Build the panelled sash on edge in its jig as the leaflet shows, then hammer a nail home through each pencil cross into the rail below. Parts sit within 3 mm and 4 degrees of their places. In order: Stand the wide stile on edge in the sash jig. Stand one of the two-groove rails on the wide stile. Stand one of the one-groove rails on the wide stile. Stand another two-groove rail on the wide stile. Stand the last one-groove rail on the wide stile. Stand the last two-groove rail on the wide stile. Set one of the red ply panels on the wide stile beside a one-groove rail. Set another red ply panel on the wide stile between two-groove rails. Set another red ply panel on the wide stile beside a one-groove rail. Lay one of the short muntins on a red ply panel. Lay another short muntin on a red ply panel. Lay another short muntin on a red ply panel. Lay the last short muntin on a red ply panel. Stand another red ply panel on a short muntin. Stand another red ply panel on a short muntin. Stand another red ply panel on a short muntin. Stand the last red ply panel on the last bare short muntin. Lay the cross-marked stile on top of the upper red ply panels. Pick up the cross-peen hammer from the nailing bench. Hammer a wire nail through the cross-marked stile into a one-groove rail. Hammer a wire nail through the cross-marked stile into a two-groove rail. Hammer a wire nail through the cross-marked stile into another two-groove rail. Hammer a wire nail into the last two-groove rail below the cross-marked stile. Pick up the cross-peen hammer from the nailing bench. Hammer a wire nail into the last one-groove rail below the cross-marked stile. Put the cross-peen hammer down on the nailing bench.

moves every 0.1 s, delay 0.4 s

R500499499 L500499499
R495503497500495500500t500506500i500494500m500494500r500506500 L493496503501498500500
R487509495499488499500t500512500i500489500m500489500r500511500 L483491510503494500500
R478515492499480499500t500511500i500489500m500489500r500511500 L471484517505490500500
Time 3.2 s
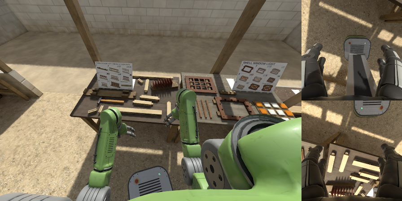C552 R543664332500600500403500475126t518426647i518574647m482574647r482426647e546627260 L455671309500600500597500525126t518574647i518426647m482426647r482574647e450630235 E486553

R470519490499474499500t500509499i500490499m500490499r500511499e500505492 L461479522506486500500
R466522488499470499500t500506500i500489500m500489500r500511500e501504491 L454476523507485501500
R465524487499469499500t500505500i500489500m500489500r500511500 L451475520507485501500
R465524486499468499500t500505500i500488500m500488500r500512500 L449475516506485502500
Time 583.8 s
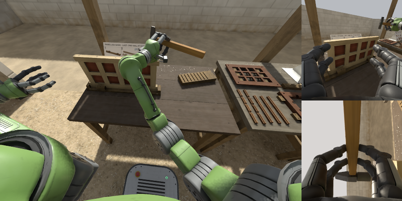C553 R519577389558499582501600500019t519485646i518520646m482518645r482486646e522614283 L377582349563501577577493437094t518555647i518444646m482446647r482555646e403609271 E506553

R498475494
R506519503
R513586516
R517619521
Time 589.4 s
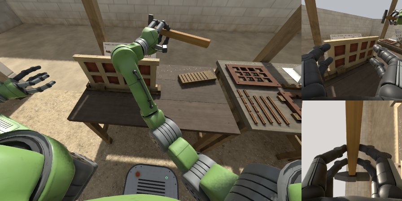C553 R516554384558499581504600498019t518485646i518520646m482517645r482485645e517603285 L377582349563501577577493437094t518555647i518444646m482446647r482555646e403610271 E506553

R485393478t499532481m500460474r500545470
R489410480t500530482i500458473m500459473r500540473
R497469492
R506523504
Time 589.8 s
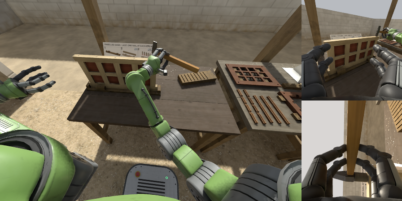C553 R518571387558500581503600498016t518487645i518518645m482515645r482487645e520612283 L377582349563501577577493437094t518555647i518444646m482446647r482555646e402610271 E506553

R514594519
R518623523
R507546507
R492433485
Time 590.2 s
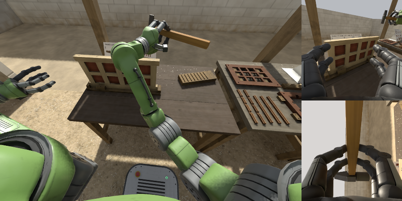C553 R516554384558501581503600497017t518486645i518519646m482516645r482486645e517603286 L377582349563500577577493437094t518555647i518444646m482446647r482555646e403610272 E506553

R485392477t500529483i500457473m500463475r500544470e475446515 Le499501500
R489409480m500460474r500542471
R496451489
hold
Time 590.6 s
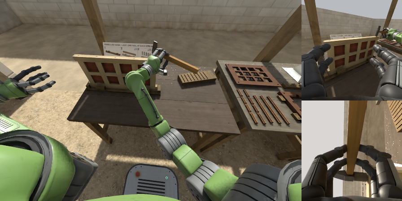C553 R518571387558500581503600498016t518487645i518519645m482514645r482486646e519612283 L377582349563501577577493437094t518555647i518444646m482446647r482555646e402610271 E506553

R503498500
hold
hold
R502502496498494502500 L512505504499501498500t500498500i500503500m500502500r500497500
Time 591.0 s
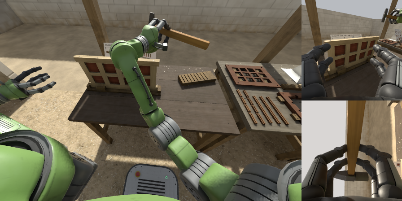C553 R515548383558501581503600497017t519487645i518520646m482515645r482485646e515599287 L377583349563501577577493437094t518555647i518444646m482446647r482555646e403611272 E506553

R504506495496488503500 L526512511498502496500t500492500i500509500m500507500r500491500
R506507493495482503500 L540518517497502494500t500489499i500513498m500511499r500487497
R505505490496478503500 L547522520496502493500t500490498i500513494m500511496r500487493
R501498483498475502500e513509493 L551525519496502493500t500494497i500513488m500512490r500487487e535518500
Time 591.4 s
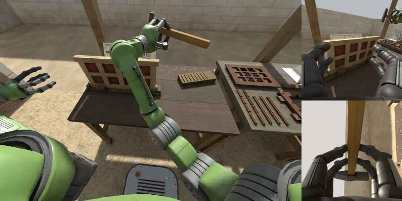C553 R515548382556502583503600496019t519487645i518521646m482517645r482485646e516600286 L378584350564501577577492437093t518555647i518445646m482446647r482554646e404612271 E506553

R497492477501474500500 L552526518496502494500t500496496i500513486m500513485r500488487
R494487472505474498500 L553527516496502495500t500495493i500511490m500511488r500489491
R494485471506477498500 L553526515497501496500t500492489i500510495m500510493r500490496
R495484473506483498500 L554526513497500497500t500489489i500510499m500510498r500490499
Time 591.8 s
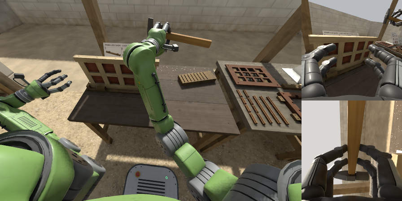C553 R515551379529510595502599490019t519486646i518521646m482517646r482485646e523606281 L396593358566499575574481435064t518543645i518462640m482460643r482537639e416620272 E506553

R497487479506488498500 L554526511497500498500t500491493i500512500m500511500r500488500
R498492488 L554526510497500499500t500493497i500511500m500512500r500490500
L555527509497500500500t500493499i500505500m500505500r500495500
R500498499500499501500 L555527508497499501500t500491500i500504500m500505500r500497500
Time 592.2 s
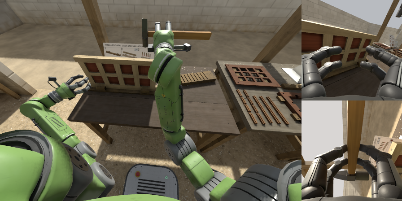C553 R512545369498502600507600498019t519486646i518521646m482517646r482485646e531612276 L418604365567499575572474435041t518533634i518475630m482474631r482524630e431628269 E506553

L555527506497499502500t500488500
Rt500529483i500454471m500457472 L555526504498499502500t500497498i500508496m500509496r500492496
L556526503499499503500t500500499i500501500m500501500r500499500
L556526502500499504500t500497501
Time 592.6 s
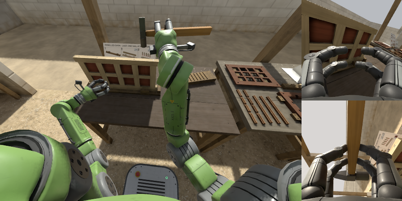C553 R511543366492499600509600501019t519486646i518521646m482517646r482485646e532613275 L440615370566502575572470437022t518523631i518484631m482483631r482515631e443633262 E506553

R501499498 L557526500500499505500t500493498i500506497m500507497r500494497
L557525499501499506500t500498501i500498501m500499501r500502501
L557524498502499506500t500500501m500498501
L557524496503499507500
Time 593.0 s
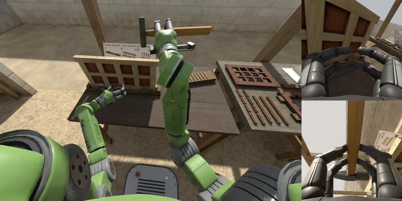C553 R511543366492499600508600501019t519486646i518521646m482517645r482485646e532613275 L462627372565506576574472439014t518518630i518488630m482487630r482512630e451636254 E506553

L557522494505499509500r500502501
L556520491506499509500
L552517490507500509500
L543512490507500508500
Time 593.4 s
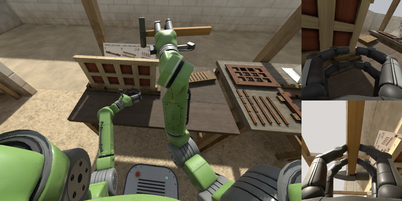C553 R511543366492499600508600501019t519486646i518521646m482517645r482485646e532613275 L486637372563510577577480440012t518515631i518487630m482487631r482513630e454637247 E506553

L531507492506501506500
L517504494504501504500
hold
hold
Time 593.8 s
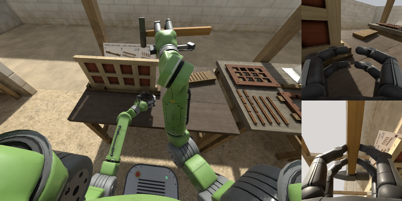C553 R511543366492499600508600501019t519486646i518521646m482517645r482485646e532613275 L506644369561511579579496439012t518515631i518486631m482486631r482514631e452638244 E506553

hold
hold
hold
R500499499 L500500500
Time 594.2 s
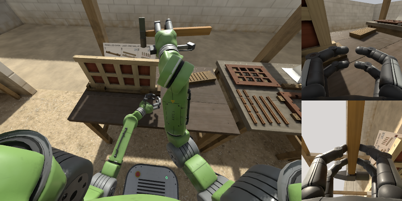C553 R511543366492499600508600501019t519486646i518521646m482517645r482485646e532613275 L511645367561510579579501439012t518515631i518486631m482486631r482514631e452639243 E506553

hold
hold
L500499499
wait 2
B501496500
B503488500
B505478501
R505499499 B507469501
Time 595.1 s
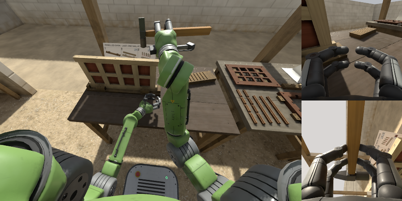C553 R511544366492499600508600501019t519486646i518521646m482517645r482485646e532613275 L510646367561511578579501439012t518515631i518486631m482486631r482514631e452639244 E506553

B509460501
R503499498500500501500 B511453501
B513446501
R501498499 B514440501
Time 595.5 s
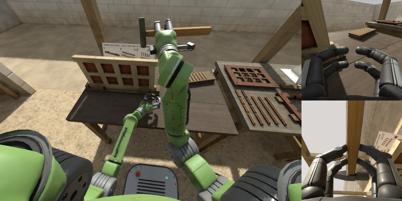C553 R511544366492500600509600501019t519486646i518521646m482517645r482485646e535613275 L511646368561510578579500438012t518515631i518486631m482486631r482514631e456639244 E506553

B515436501
B516432501
Rt500529484m500457471r500542472 B517430501
R501499498 B517428502
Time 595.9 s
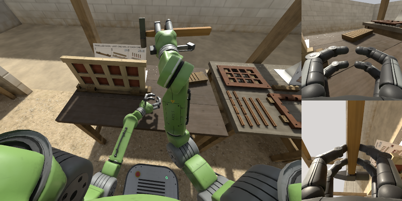C553 R511544366492500600508600501019t519486646i518521646m482517645r482485646e536613275 L511646368561510578579500438012t518515631i518486631m482486631r482514631e456639244 E506553

B517428502
B517430502
B516432501
B515436501
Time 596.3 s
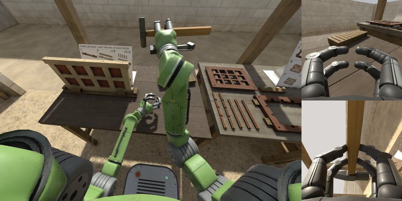C553 R511543366492500600508600501019t519486646i518521646m482517645r482485646e535613275 L511646368561511578579501439012t518515631i518486631m482486631r482514631e456639244 E506553

B514441501
B513447501
B511453501
B509461501
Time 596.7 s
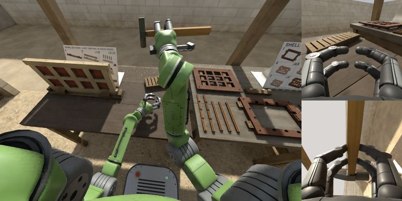C553 R511544366492500600508600501019t519486646i518521646m482517645r482485646e535613275 L510646367561511578579501439012t518515631i518486631m482486631r482514631e455639244 E506553

B507470501
B505479501
B503488500
hold
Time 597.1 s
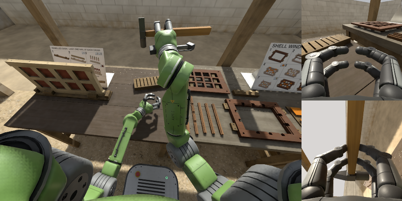C553 R510544366492500600508600501019t519486646i518521646m482517645r482485646e533613275 L510646367561511579579501439012t518515631i518486631m482486631r482514631e453639244 E506553

hold
hold
hold
hold
